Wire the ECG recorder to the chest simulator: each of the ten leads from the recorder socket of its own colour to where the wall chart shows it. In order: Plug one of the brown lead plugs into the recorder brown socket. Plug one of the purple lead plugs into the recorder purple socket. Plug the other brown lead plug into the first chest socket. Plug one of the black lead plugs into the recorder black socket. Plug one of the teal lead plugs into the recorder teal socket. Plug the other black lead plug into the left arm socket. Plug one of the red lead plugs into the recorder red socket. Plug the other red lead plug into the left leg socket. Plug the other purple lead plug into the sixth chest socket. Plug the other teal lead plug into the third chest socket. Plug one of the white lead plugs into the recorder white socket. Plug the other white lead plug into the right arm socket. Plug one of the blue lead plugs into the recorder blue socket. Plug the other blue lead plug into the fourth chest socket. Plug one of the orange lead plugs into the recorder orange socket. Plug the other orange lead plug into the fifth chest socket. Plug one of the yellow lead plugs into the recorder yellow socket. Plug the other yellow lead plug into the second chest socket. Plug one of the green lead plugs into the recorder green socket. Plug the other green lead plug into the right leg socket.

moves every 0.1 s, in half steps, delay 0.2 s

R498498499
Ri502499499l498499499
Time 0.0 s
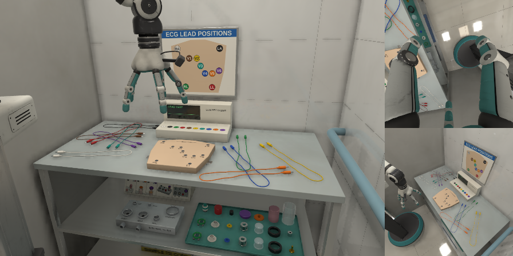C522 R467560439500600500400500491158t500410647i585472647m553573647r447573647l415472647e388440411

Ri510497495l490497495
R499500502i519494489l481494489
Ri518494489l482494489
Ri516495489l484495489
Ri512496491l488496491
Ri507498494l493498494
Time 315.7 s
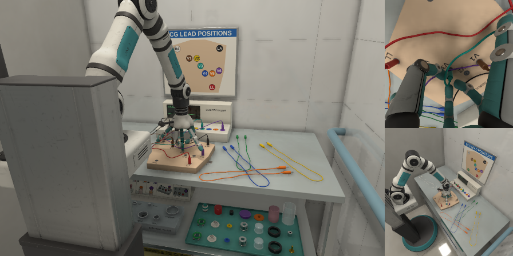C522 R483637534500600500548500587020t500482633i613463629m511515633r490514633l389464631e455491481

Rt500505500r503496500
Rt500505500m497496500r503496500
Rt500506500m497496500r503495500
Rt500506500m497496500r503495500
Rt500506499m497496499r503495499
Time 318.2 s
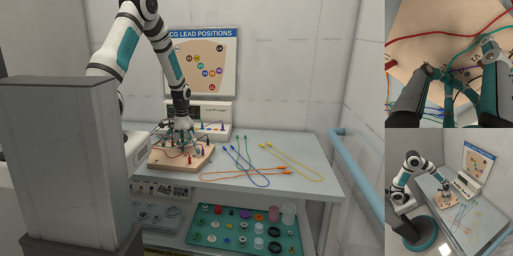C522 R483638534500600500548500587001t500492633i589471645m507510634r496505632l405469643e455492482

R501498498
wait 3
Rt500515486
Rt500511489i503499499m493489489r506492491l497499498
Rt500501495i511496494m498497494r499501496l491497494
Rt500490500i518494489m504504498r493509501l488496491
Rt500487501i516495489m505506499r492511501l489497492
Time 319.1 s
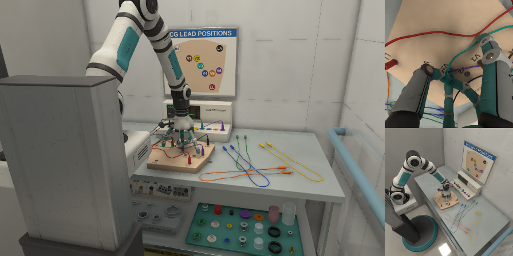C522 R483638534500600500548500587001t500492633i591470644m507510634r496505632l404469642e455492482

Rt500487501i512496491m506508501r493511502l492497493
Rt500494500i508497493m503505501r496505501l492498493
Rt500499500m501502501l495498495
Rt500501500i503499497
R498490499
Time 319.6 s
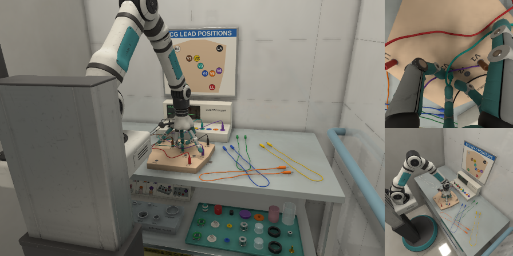C522 R483638534500600500548500587025t500479632i611464631m512517632r488516632l390464631e455492481

R497476497
R497446497r501500500
R495416496
R466414503500480500500
R426434510499454502500
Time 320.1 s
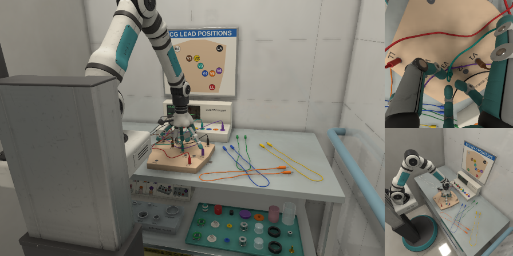C522 R483630534500600500548500587024t500480633i612463629m512517633r488516633l387463629e452487475

R393464514499436502500
R376486515500428500500
R371498515500424500500
R372500517499424502500
R374498515499424502500
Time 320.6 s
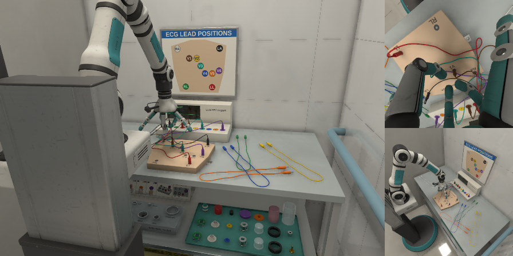C522 R458618537501600500501500600024t500480632i613463629m512517633r489516633l387463629e438481470

R375498514500424503500
R375500514500424503500
R378502516500424503500
R378500516500424503500
R376498515500424503500
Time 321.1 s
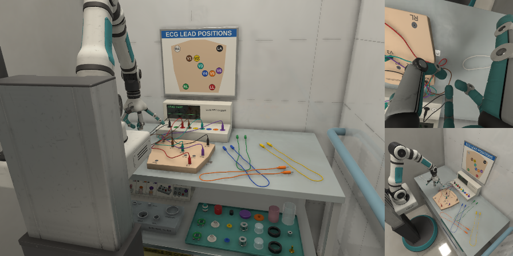C522 R424618541501600500436501576024t500480632i613463629m512517633r489516633l387463629e426482472

R374496515502424501500
R374496515502424501500
R375496517500424503500
R377498518500424503500
R376498515499424502500
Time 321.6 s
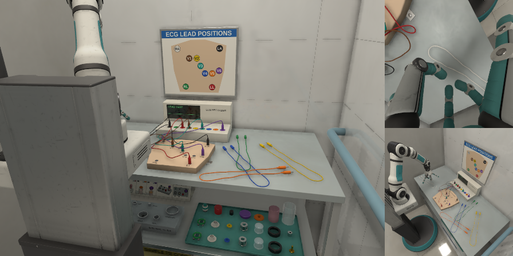C522 R390618546501600500401501516024t500480632i613463629m512517633r489516633l387463629e412486476

R374496515500424503500
R376498515500426503500
R380500513502426501500
R393520511502432501500
R408544508500444503500
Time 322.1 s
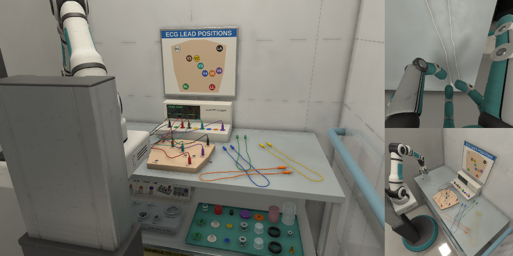C522 R356618550501600499415500448024t500480632i613463629m512517633r489516633l387463629e397494481

R439568506500462503500
R468580504502480501500
R490578499
R500564497
R504538498502500501500
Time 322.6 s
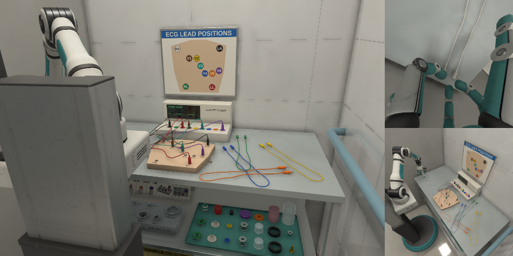C522 R338634552501600500441500419024t500480632i613463629m512517633r489516633l387463629e386508489

hold
hold
hold
hold
hold
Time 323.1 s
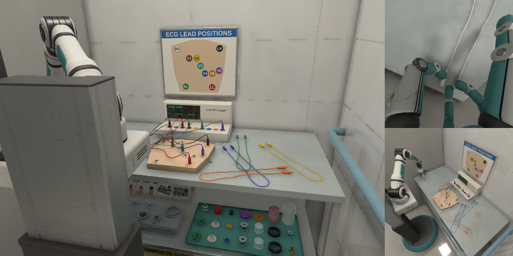C522 R338641552500600500441500419024t500480632i613463629m512517633r489516633l387463629e385511490

R500520497
R500542497
R500552497
R498546499
R500534497
R501520498
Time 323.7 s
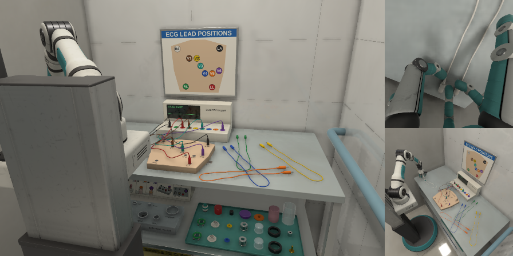C522 R338650552500600500441500419024t500480632i613463629m512517633r489516633l387463629e382517493

R504510498
hold
hold
Rt500503501m499497501r501497501
Rt500504501m498496501r502496501
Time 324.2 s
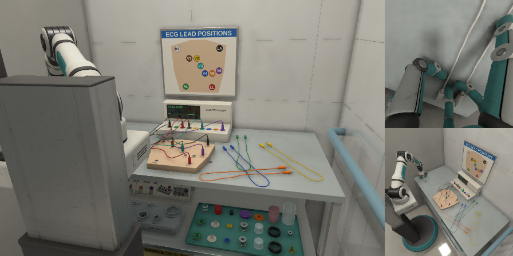C522 R338653552500600500441500419023t500480632i613463629m511516632r489516632l387463629e382519494

R503502497t500504501
Rt500504500m497496500r503496500
Rt500505500m497496500r503496500
Rt500505500m497496500
Rt500504501m498497501r503497501
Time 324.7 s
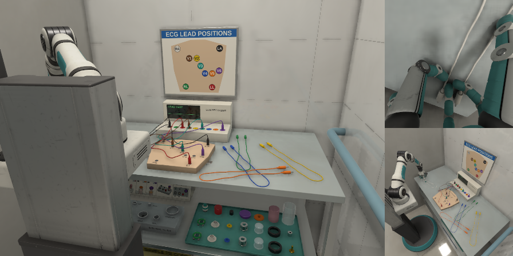C522 R338653552500600500441500419012t500486632i613463629m508512632r492511632l387463629e382519494

Rt500504501m497497501r503497501
Rt500505500m497496500r503497500
Rt500505500m496496500r504496501
Rt500505500m495495502r505495502
Rt500501499m495495501r505495501
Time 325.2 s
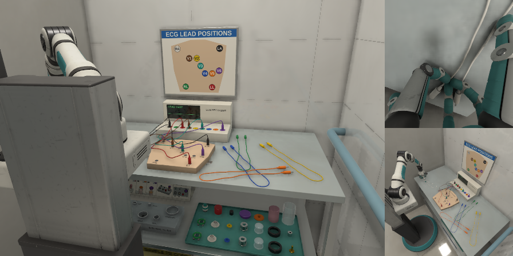C522 R338653552500600500441500419002t500493633i613463629m507507633r493507633l387463629e382518494

R504508498m494494499r502499498
R506506500m494494498
R507494498t500507495i499501501m495497496r505497496l501501501
R518490497t500510493i497501503m494496494r507494495l504502504
R532492496t500513490i494502505m493494491r508492493l506502505
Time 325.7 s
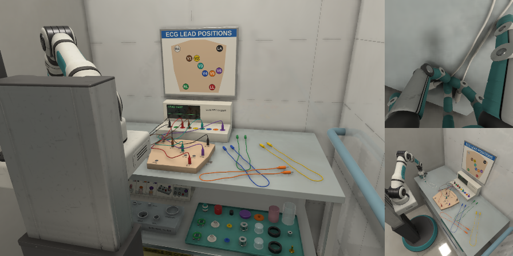C522 R338653552500600500441500419000t500491635i613463629m505503635r494505634l387463629e382518494

R544494495i494502505l506502505
R548496496t500511491i494502505l506502505
R548498496i494502505l506502505
R549496495i494502504l506502504
R548496494i494502504l506502504
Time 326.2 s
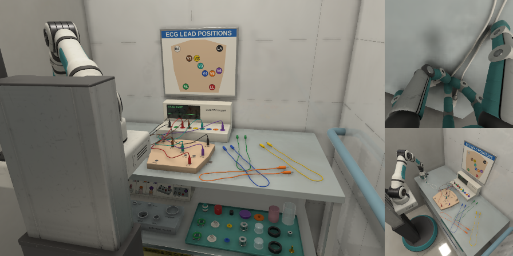C522 R347652552500600500441500419000t500493635i606466635m505505635r494505635l394466635e387513494

R545498494i494502504l507502504
R532498496i493502504l507502504
R515498497l507502504
Ri493502504l506502503
Rl506502503
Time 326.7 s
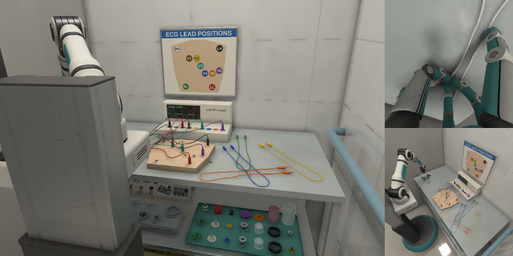C522 R358651551500600500441500419000t500493635i598469640m505505635r494505635l404469641e391510495

hold
Rt500508492i497501502m494495493r506495494l502501501
Rt500497496i505498497m502505498r499504498l496498498
Rt500484498i511496492m508513498r493512500l489496494
Rt500482499i512495491m509515500r491515500l482494488
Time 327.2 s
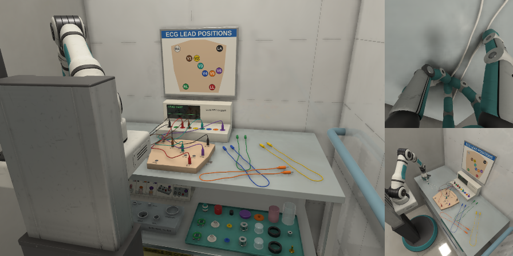C522 R358651551501600500441501420000t500493634i597469641m505505635r494505634l407470643e391510494

Rt500483501i512496490m507512500r492513500l484495488
Ri507498494m506509499r494510499l491497492
Rm504505499l496499496
Rl498499498
Rr499501500
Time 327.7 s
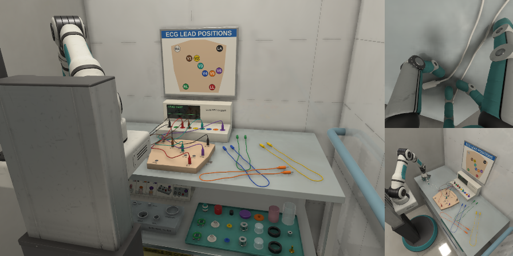C522 R358651551500600500441500419036t500473633i611464630m515521633r485521633l389464631e391510495

hold
R500484497
R498460499500496500500l499500499
R490452499500482500500
R480464499500462500500
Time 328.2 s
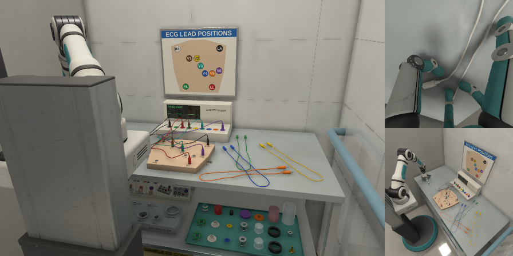C522 R358649551500600500441500419040t500472633i611464630m517523633r484523633l388463629e392508493

R470478498500448500500
R466486500500442500500
R467490498499446502500
R473492498499454502500
R483494498500468500500
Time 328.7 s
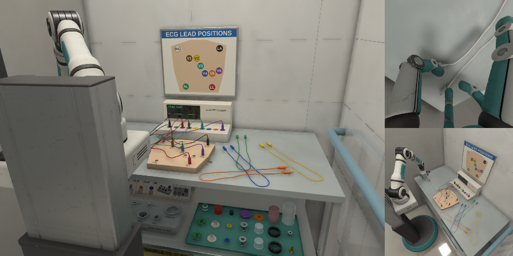C522 R351642552500600500478500403040t500472633i612464630m517523633r484523633l389464631e390507491

R493496499
hold
hold
hold
hold
R503498497
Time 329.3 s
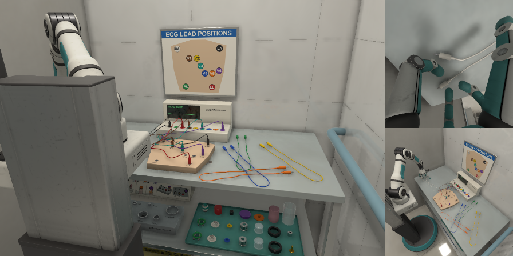C522 R347642551500600500496500400040t500472633i612464630m517523633r484523633l389464631e389508491

hold
R503496497
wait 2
R502472504500512500500
R504450511500530500500
R503456524502558501500
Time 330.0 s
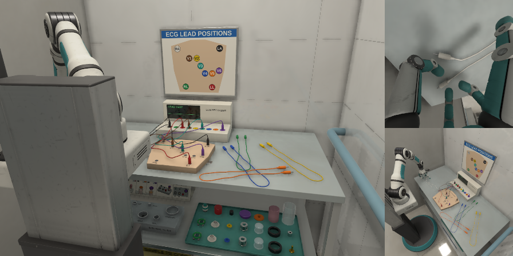C522 R347640552500600500493500400040t500472633i612464630m517523633r484523633l389464631e389507490

R504480532500580500500
R501500538500590500500
R501512535500584500500
R503530524500560500500
R506542511500534500500
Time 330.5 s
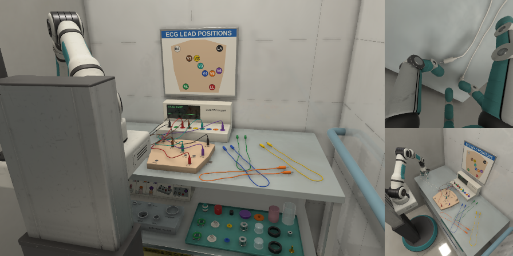C522 R348635561500600500432500427040t500472633i612464630m517523633r484523633l389464631e390509493

R504530501500514500500
R501508498502504501500
hold
hold
R508520491t500502500i501499499m499499500r501499500
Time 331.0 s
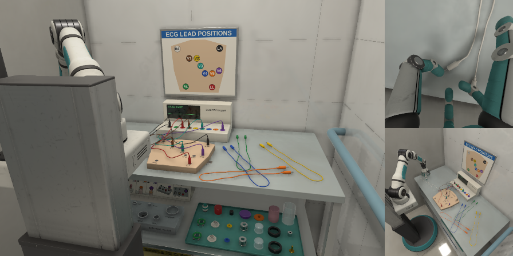C522 R348642562500600500421500439040t500472633i612464630m517523633r484523633l389464631e390513496

R514542483t500505500m497496500r503496500
R516550482t500505500
R512540486t500504500m497496500r503496500
R506530490t500504500m497496500r503496500
R502522494t500503498i500500501m498497498r502497498l499500499
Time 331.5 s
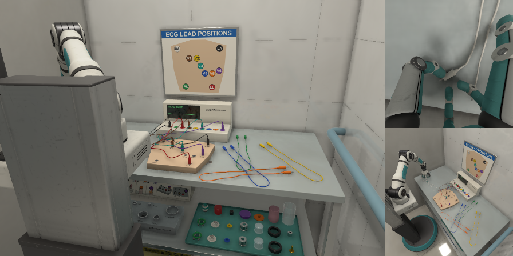C522 R351651560500600500421500439031t500477632i612463629m514519633r486519633l389464631e389516498

Rt500500501i501500500m499499500r501499500l498499498
R503504497t500500499m499500500r500499500
Rt500502499i496501503m498498499r502497499l501500500
Rt500505497i494502506m496495497r503495497l504502504
Rt500507496i494502505m496494496r504494496l507503506
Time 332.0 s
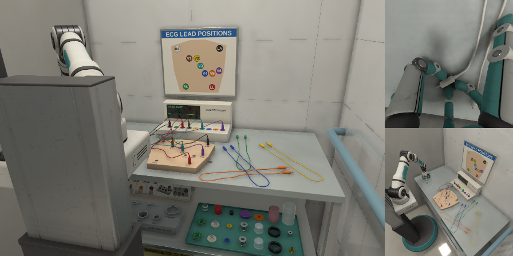C522 R351654559499600500421500439023t500480631i613463629m512516631r489516631l388463630e388518498

Rt500508495i494502505m495493495r505494495l507502506
Rt500507497m496494497r504494497l508502506
Ri494502505l506502505
Ri494502505m497495497r503495497l507502506
Rt500507496m496494496r504494496l506502505
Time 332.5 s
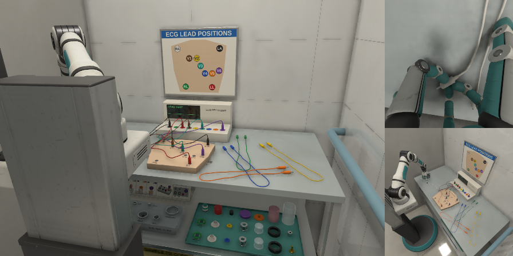C522 R351654559500600500421500439011t500487628i610464631m508511629r493511629l392465633e388518498

Rt500507496l507502506
Ri494502505l508502506
Rt500507496m496493495r504493495
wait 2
R501488496
R501468496
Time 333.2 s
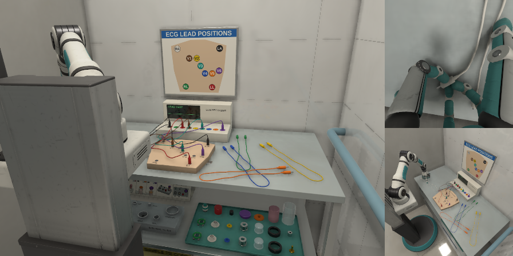C522 R351653560500600501421500439010t500487629i610464632m507511630r493511630l393465635e388518498

R500436497t500508495i494502505r505493495
R498406499500500500500i494502504l503501502
R498384499i494502504
R506376500498504499500i494502504m495492494r505492494l502501501
R523380517498522499500i493502504l502501501
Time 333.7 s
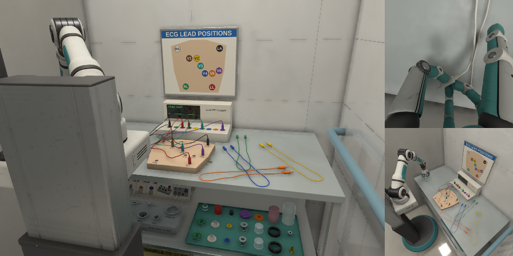C522 R350638559500600501421500439010t500488630i601467639m507511631r493511631l401467640e392507492

R544394535500544500500l503501501
R565428553500564500500l504501502
R577462564500578500500i497501502l504501502
R580486569500586500500i497501501l505502503
R580494569500586500500
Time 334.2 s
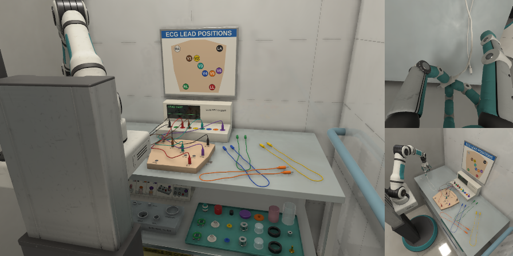C522 R361613568500600501404500472010t500487630i593469643m507511631r493511631l405469642e401499490

R580498566500586500500
R581500565500586500500i498501501
R581502562500586500500
R583500560500586500500
R586496563502584501500
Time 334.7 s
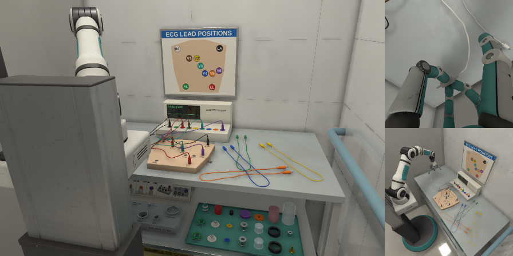C522 R382612587500600500413500550010t500487630i590471645m507511631r493511631l409471645e410507500

R589494566503580505500
R590494570507570514500
R590494570511560520500
R590492567519550524500
R590492564522542527500
